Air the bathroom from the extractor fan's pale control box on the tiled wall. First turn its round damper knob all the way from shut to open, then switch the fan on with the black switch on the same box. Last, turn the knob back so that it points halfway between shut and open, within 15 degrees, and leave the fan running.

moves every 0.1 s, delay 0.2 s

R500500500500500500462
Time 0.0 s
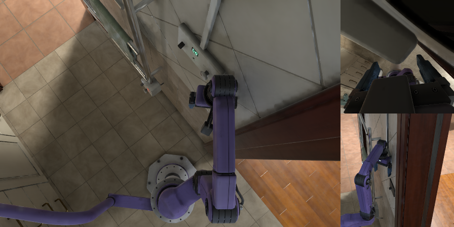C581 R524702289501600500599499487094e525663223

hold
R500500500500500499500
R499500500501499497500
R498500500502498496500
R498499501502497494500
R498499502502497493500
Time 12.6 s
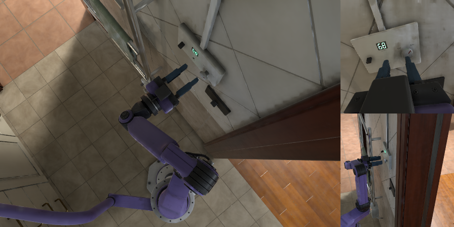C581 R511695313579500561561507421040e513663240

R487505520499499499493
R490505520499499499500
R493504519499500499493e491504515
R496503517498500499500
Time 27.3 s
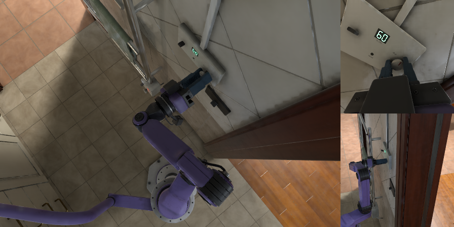C581 R521693311579499561543430443030e521664234

hold
hold
hold
hold
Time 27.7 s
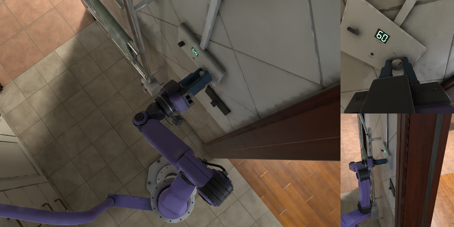C581 R521693311579499561543430443030e521664234

R500500500500500500540
R500500500500500500540
R500500500500500500540
R500500500500500500540
R500500500500500500526
hold
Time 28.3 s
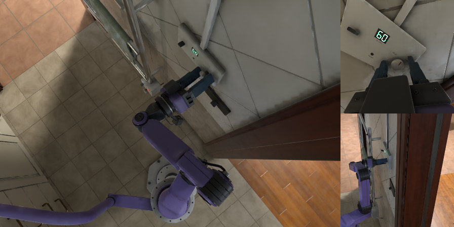C581 R521693311579499561543430443068e521664234

hold
hold
R499500499
R497500498
R494500495
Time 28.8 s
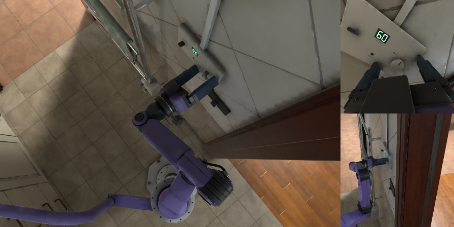C581 R521693311579499561543430443094e521664234

R491499493
R488499491
R486500489
R485501488
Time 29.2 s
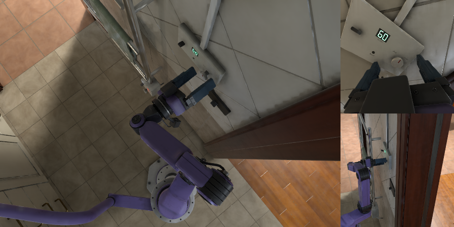C581 R519692309579499561543430444094e521664234

R484500488
R484499488
R485500488
R486500489
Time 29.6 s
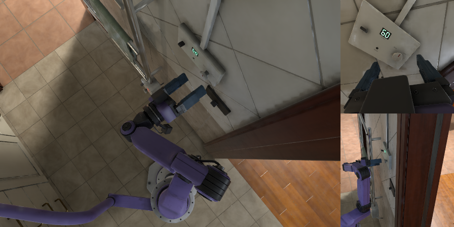C581 R512692304579499561543430444094e520664237

R488500491
R491500494
R494499496
R497500496e496498496
